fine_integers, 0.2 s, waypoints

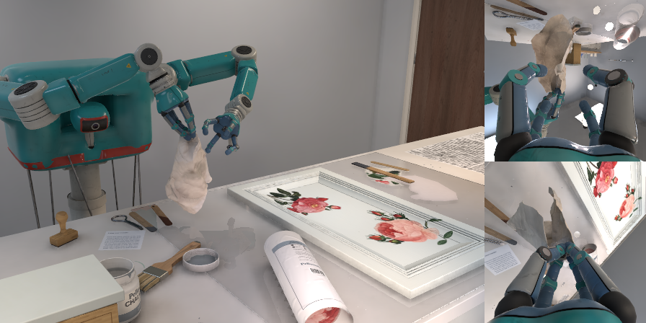R 496 130 243, 30 36 -88, 95 -1 32, 0, tips 0 -5 124, 6 0 127, 0 9 126, -8 0 128. L 421 261 182, 59 -76 -28, 44 59 -68, 69, tips 0 41 123, 41 0 123, 0 -41 124, -41 0 123. Camera 1605 -475 566, -78 54 -30, 57 82 1
49650,13049,24255,-20788,-21907,-7569,44,0,-479,12396,591,0,12718,0,905,12607,-844,0,12785,42141,26119,18168,1212,20176,-11396,6941,0,4139,12344,4117,0,12347,0,-4142,12351,-4149,0,12329

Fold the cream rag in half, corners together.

49645,13049,24257,-20790,-21903,-7568,0,0,392,11928,-1063,0,11823,0,-731,11644,1006,0,11763,42566,25653,17986,1212,20176,-11395,5519,0,3139,12344,3117,0,12347,0,-3142,12351,-3149,0,12329
